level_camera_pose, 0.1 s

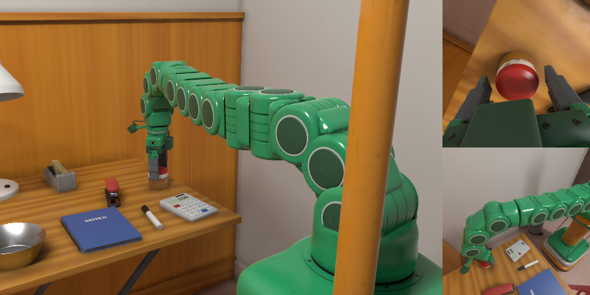R -188 533 1494, 0 100 0, -17 0 -99, 84. Camera 584, 1 29 96, 100 -2 0
R453633624500600500483500401084

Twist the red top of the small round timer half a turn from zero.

R453632624500600500483500401084
